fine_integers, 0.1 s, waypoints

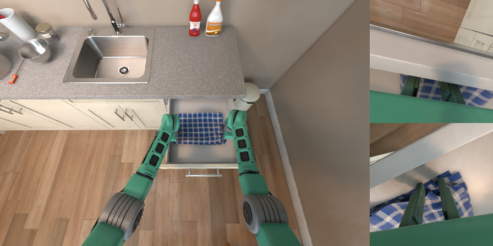R 495 -251 12, -6 1 -100, -99 16 6, 27. L 490 70 12, 0 0 -100, 100 0 0, 29. Base. Head 0 69. Camera 256 0 850, 36 0 -93, 0 -100 0
49544,-25097,1215,20109,-23579,-677,2655,48962,7012,1155,22188,22240,108,2944,0,0,0,-16,12005

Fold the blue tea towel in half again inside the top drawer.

49144,-25194,1015,20613,-23128,-663,3364,48764,7092,949,22216,22254,101,2970,-77,-3,-2,-93,11996
